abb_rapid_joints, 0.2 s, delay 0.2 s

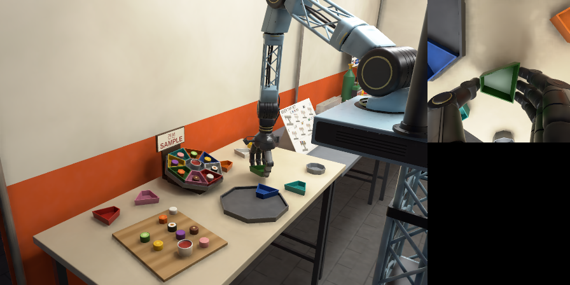R joints 17 58 -2 118 34 2 -15, 558 -175 63, 3 -2 -100, 80 -60 3, 70, tips 0 -48 176, 30 45 178, 0 45 178, -30 45 178. Torso joints 751. Camera -190 1100 717, 59 -73 -34, -77 -64 1
MoveAbsJ [17.0,58.2,-2.2,118.3,33.9,2.0,-15.1], vmax, fine, tool0;
g_MoveTo 70.0;
Set_thumb [0.0,-48.2,175.6];
Set_index [30.3,45.0,178.0];
Set_middle [0.0,45.0,178.0];
Set_ring [-30.3,44.9,178.0];
Set_torso [750.8];

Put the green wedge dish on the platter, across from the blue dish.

MoveAbsJ [15.0,55.5,-1.1,121.9,28.3,1.2,-20.2], vmax, fine, tool0;
g_MoveTo 55.3;
Set_thumb [0.0,-36.6,174.2];
Set_index [30.3,39.0,177.1];
Set_middle [0.0,39.0,177.1];
Set_ring [-30.3,38.1,177.1];
